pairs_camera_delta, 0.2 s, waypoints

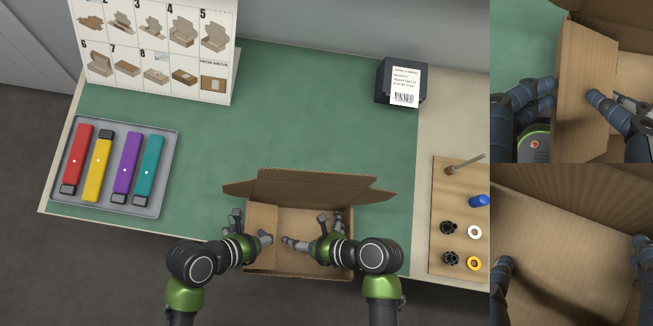R 176 172 971, -15 -19 97, 93 -37 7, 126, tips 0 -75 145, 12 74 147, -12 74 147. L 13 170 908, 20 -9 98, 98 2 -20, 33, tips 0 25 145, 12 -25 146, -12 -25 146. Base. Camera 1760, 1 -26 -97

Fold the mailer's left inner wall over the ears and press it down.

R: position x=+0 y=+2 z=+5 rotation rx=-0.3 ry=+0.1 rz=-0.4 thumb thumb_x=+0 thumb_y=+3 thumb_z=+2 index index_x=+0 index_y=+2 index_z=-1 middle middle_x=+0 middle_y=-3 middle_z=+1 | L: position x=+2 y=+4 z=+13 rotation rx=+0.4 ry=-6.8 rz=+1.8 grip=-1 thumb thumb_x=+0 thumb_y=-2 thumb_z=+0 index index_x=+0 index_y=+0 index_z=+0 middle middle_x=+0 middle_y=+0 middle_z=+0 | base forward=+0 left=+0 turn_left=+0.0
